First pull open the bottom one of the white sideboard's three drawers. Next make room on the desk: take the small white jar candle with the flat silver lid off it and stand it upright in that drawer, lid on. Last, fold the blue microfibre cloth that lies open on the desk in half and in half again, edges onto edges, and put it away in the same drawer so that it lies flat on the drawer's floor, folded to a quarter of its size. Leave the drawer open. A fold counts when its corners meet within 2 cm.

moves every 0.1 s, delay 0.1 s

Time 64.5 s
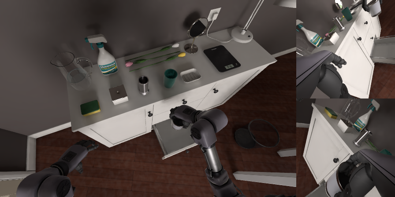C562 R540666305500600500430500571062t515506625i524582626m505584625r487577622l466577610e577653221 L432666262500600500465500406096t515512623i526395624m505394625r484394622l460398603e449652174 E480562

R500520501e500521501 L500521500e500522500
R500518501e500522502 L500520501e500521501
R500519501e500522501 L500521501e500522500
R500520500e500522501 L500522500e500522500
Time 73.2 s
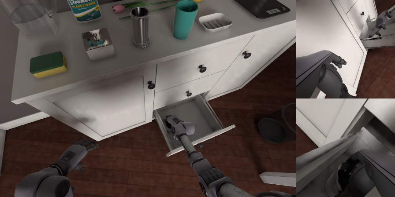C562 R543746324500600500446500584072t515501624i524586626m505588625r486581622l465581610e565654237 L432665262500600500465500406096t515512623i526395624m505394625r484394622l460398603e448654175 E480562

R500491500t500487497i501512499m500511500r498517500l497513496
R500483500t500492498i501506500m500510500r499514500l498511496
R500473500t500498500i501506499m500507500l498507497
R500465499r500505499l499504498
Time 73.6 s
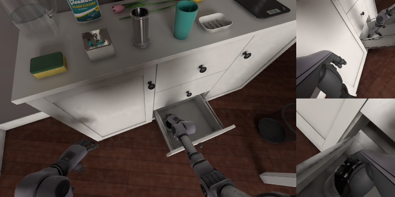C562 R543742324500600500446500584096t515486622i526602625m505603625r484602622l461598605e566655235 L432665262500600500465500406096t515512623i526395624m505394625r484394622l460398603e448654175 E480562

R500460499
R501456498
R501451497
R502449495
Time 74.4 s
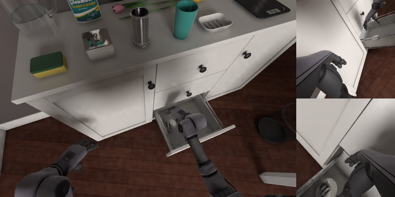C562 R543702320500600500444500583096t515487623i526605624m505606625r484606621l460602603e573655223 L432665262500600500465500406096t515512623i526395624m505394625r484394622l460398603e448654175 E480562

R493454476499485500500
R492456474499483500500
R491455473500483500500
R491455474499483501500
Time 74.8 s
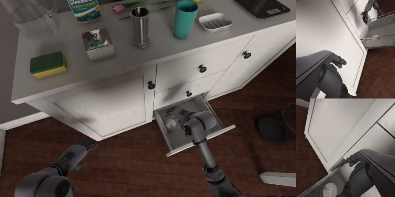C562 R540683310501600501428500569096t515487623i526605624m505606625r484606621l460602603e577654219 L432665262500600500465500406096t515512623i526395624m505394625r484394622l460398603e448653175 E480562

R492458475499484501500
R494467481499487500500
R495477486499490500500
R496487492
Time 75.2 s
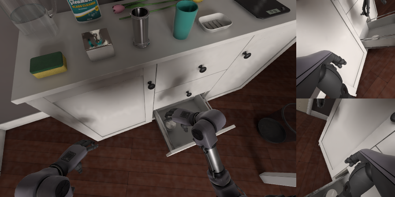C562 R537667301501600501416500554096t515488623i526605624m505606625r484606621l460602603e579654220 L432665262500600500465500406096t515512623i526395624m505394625r484394622l460398603e448654175 E480562

hold
hold
hold
R500500501500499500500
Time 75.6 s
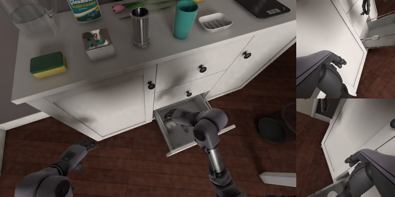C562 R537665300500600500414500551096t515487623i526605624m505606625r484606621l460602603e578654221 L432665262500600500465500406096t515512623i526395624m505394625r484394622l460398603e448654175 E480562

hold
R500500500r501487502l501497502
Rr504458494l506473506
Rr505438467l511445493
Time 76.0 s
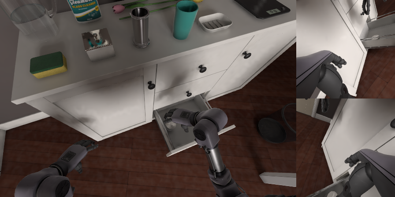C562 R537665300500600500414500550096t515488623i526605624m505606625r485598623l461599605e579654221 L432665262500600500465500406096t515512623i526395624m505394625r484394622l460398603e448654175 E480562

Rr503452449l512442464
Rr501477457l506466453
Rl501491467
Rr500499493
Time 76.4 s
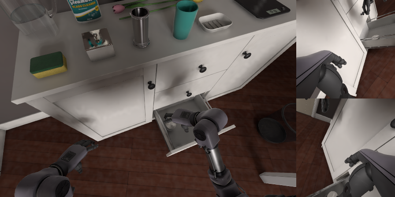C562 R537665300500600500414500550096t515488623i526605624m505606625r489540572l473536568e579654221 L432665262500600500465500406096t515512623i526395624m505394625r484394622l460398603e448654175 E480562

Rr500501495l500500496
Rl500501497
Lr501513501l501503502
Lr503539494l505524506
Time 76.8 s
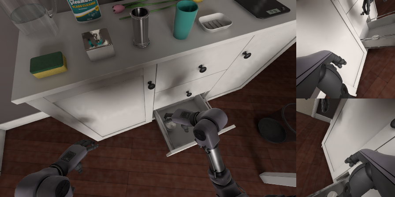C562 R537665300500600500414500550096t515487623i526605624m505606625r489540567l473537561e579654221 L432665262500600500465500406096t515512623i526395624m505394625r484394622l460398603e448654175 E480562

Lr505560468l511555493
Lr503550451l512559464
Lr501524453l507536452
Ll501509466
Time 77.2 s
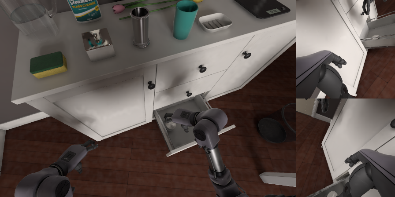C562 R537665300500600500414500550096t515487623i526605624m505606625r489540566l473538560e579654221 L432665262500600500465500406096t515512623i526395624m505394625r489459582l473461583e448654175 E480562

Lr500500491l500500489
Lr500500498l500499496
R500499500 L500499500
R500496500e501496500 L500496500e500496500
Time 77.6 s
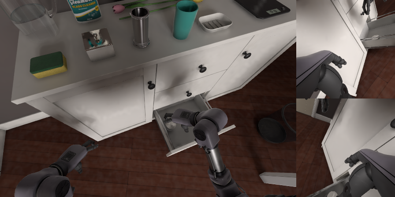C562 R537665300500600500414500550096t515487623i526605624m505606625r489540566l473538560e579654221 L432665262500600500465500406096t515512623i526395624m505394625r489460566l473463561e448654175 E480562

R500493500e501492500 L500493500e500492500
R500489500e501488500 L500490500e501489500
R500487500e500486500 L500487500e501486500
R500483500e500482500 L500483500e500482500
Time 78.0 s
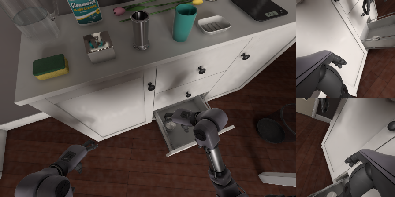C562 R537665300500600500414500550096t515487623i526605624m505606625r489540566l473538560e579654221 L432665262500600500465500406096t515512623i526395624m505394625r489460566l473462560e448654175 E480562

R500480500e500479500 L500479500e500479500
R500476500e500478501 L500476500e499478500
R500474500e501478503 L500474500e498478502
R500474500e501478503 L500474500e498478502
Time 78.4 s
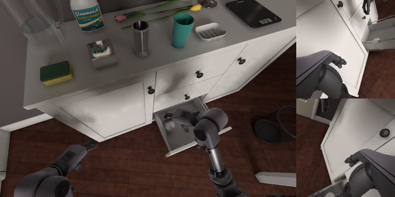C562 R537664300500600500414500550096t515487623i526605624m505606625r489540566l473538560e579655222 L432664262500600500465500406096t515512623i526395624m505394625r489460566l473462560e448655175 E480562

R500476500e500478502 L500476500e499478501
R500477500e500478501 L500477500e499478501
R500478500e500478501 L500478500e500478500
R500478500e500478500 L500478500e500478500
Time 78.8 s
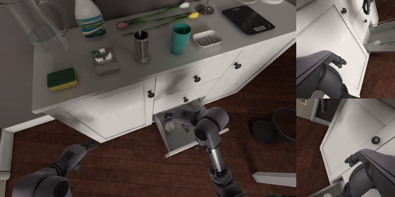C562 R537663300500600500414500550096t515487623i526605624m505606625r489540566l473538560e579654222 L432663262500600500465500406096t515512623i526395624m505394625r489460566l473462560e448654175 E480562

R500480500e500479499 L500480500e501479499
R500479500e500479500 L500479500e500479500
R500480500e500479500 L500480500e500479500
R500479500e500479501 L500479500e500479500
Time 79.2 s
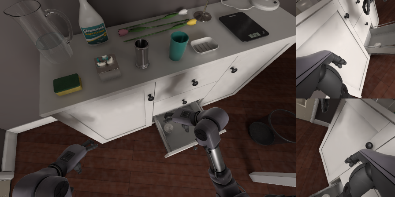C562 R537663300500600500414500550096t515487623i526605624m505606625r489540566l473538560e579655222 L432663262500600500465500406096t515512623i526395624m505394625r489460566l473462560e448655175 E480562

R500479500e500479500 L500479500e500479500
R500479500e500479500 L500479500e500479500
R500479500e500479500 L500479500e500479500
R500480500e500479500 L500480500e500479500
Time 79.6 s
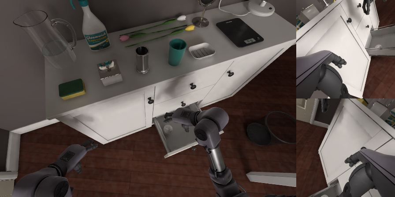C562 R537663300500600500414500550096t515487623i526605624m505606625r489540566l473538560e579654222 L432663262500600500465500406096t515512623i526395624m505394625r489460566l473462560e448654175 E480562

R500479500e500478500 L500479500e500479500
R500480500e500479500 L500480500e500479500
R500479500e500479500 L500479500e500479500
R500479500e500479500 L500479500e500479500
